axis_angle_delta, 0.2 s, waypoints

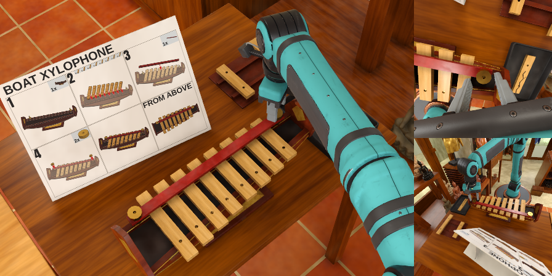R 767 -161 158, 0 0 -100, 58 -82 0, 42. Camera 160 292 1140, 52 -24 -82, -49 -87 -5

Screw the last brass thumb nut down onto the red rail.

position: -2.0 0.5 4.4; rotation: 0.36 -0.88 -0.31 0.5
